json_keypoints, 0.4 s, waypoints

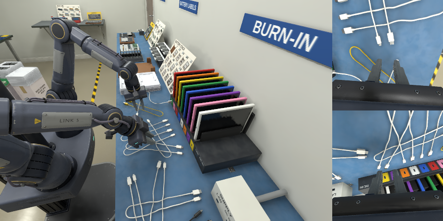R 479 -176 114, 58 14 -80, 1 99 17, 22. L 457 85 79, 13 0 -99, -99 2 -13, 26. Base. Camera 432 -585 607, 20 74 -64, 97 -24 1
{"right": {"points": [409.7, -192.5, 210.1, 479.1, -196.7, 110.1, 479.3, -155.5, 117.3]}, "left": {"points": [441.3, 85.0, 198.2, 434.4, 85.4, 76.3, 479.6, 84.7, 82.2]}, "base": [0.0, 0.0, 0.000]}

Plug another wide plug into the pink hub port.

{"right": {"points": [410.0, -191.5, 210.6, 479.4, -195.9, 110.5, 479.6, -154.6, 117.7]}, "left": {"points": [458.8, 48.7, 178.2, 437.3, 41.7, 58.1, 481.0, 54.8, 58.2]}}
